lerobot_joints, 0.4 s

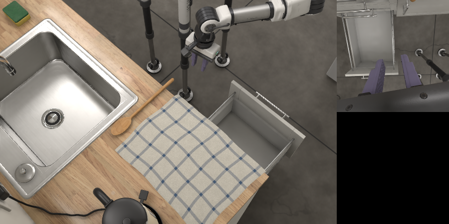R joints 0 108 74 120 72 87 -44, 412 -387 936, 2 -16 -99, -98 -18 1, 30. Torso joints 518. Camera 913 -970 2177, -33 27 -90, 71 70 -4
{"j1.pos": 0.1, "j2.pos": 108.0, "j3.pos": 74.4, "j4.pos": 120.1, "j5.pos": 72.4, "j6.pos": 86.7, "j7.pos": -43.7, "grip.pos": 27, "t1.pos": 517.9}

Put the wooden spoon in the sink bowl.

{"j1.pos": 18.4, "j2.pos": 113.0, "j3.pos": 75.7, "j4.pos": 105.7, "j5.pos": 72.4, "j6.pos": 97.6, "j7.pos": -38.7, "grip.pos": 27, "t1.pos": 517.8}
